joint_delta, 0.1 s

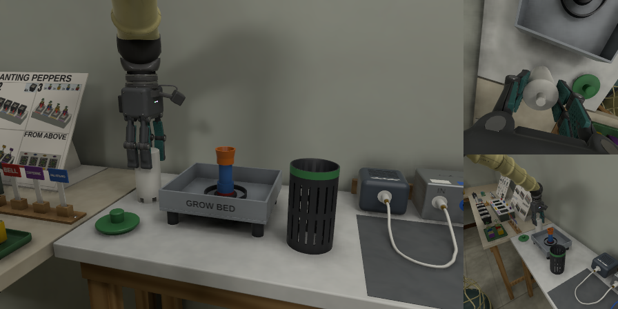R joints 121 -15 38 73 -31 -54 116, 778 248 899, 0 0 -100, -90 -44 0, 51. Torso joints 605. Camera 353 -342 1099, 74 62 -27, 64 -77 0

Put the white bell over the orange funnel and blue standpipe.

R504501501501502498499490
